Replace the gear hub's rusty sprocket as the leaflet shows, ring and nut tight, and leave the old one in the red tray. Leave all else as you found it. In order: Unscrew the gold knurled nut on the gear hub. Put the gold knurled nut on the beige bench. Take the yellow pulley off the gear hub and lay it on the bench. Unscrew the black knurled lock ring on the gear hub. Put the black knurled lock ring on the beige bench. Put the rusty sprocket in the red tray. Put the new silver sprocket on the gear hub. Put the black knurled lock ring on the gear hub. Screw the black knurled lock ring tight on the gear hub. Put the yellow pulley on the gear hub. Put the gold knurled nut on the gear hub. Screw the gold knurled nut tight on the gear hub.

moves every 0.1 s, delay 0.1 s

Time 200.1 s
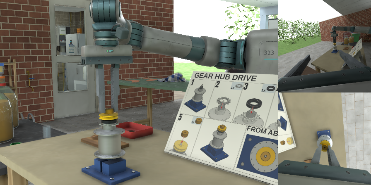C507 R477540462500600500403500477025e489484546 L633508382403510520520496598128e718555430

R499501500500567500500
R499501500500568500500
R499501500499568501500
R498501500499568501500
R498500500500567501500e502496498
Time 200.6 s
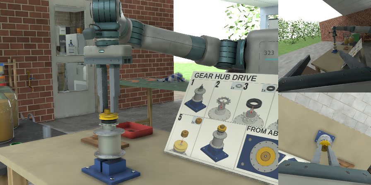C507 R478540462501600500429500571024e489482546 L633508382403510520520496598128e718555430

R497500500500567501500
R498500500500567501500
R498500501500567501500
R498500501500567501500
R498500502500567501500e502494498
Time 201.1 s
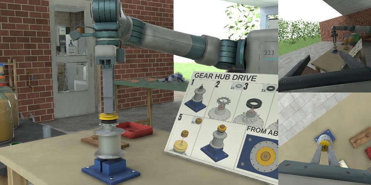C507 R478540462501600500522500598024e490481546 L633508382403510520520496598128e718555430

R498501502500568501500
R498501502500564500500
R498501503501546500500
R499501503501525500514
R499501503501510500512
